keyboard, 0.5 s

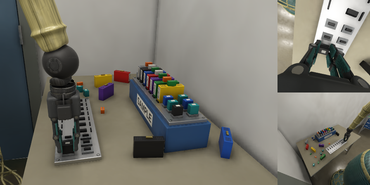R -183 381 566, 1 100 -1, 96 -1 28, 29. Base. Camera 435, 2 37 93, 100 -5 0

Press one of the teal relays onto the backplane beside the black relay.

> d1 r6 z15
